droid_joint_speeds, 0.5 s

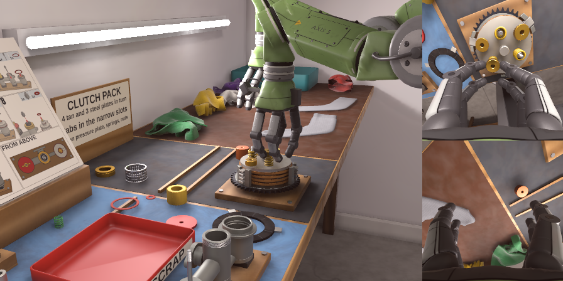R joints 22 -30 76 65 123 144 50, 415 -336 141, 0 0 -100, 63 78 0, 126, tips 18 -74 147, 18 74 146, -18 74 146, -18 -74 147. L joints -40 -40 84 57 45 -127 148, 345 -21 104, 0 0 -100, -45 -89 0, 22, tips 19 19 147, 18 -19 147, -18 -18 147, -18 18 147. Torso joints 788. Base. Camera 247 833 391, 25 -92 -29, -96 -26 -1

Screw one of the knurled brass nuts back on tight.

[0.00, 0.00, 0.01, 0.00, 0.00, 0.01, 0.00, 0.00, 0.000, 0.000, 0.000, 0.000, 0.000, 0.000, 0.000, 0.000, 0.000, 0.000, 0.000, 0.000, 0.03, 0.05, -0.11, 0.11, 0.06, -0.10, -0.63, 0.98, 0.000, -0.031, -0.016, 0.000, 0.043, -0.021, 0.000, 0.044, -0.021, 0.000, -0.044, -0.021, -0.002, 0.000, 0.000, 0.000]
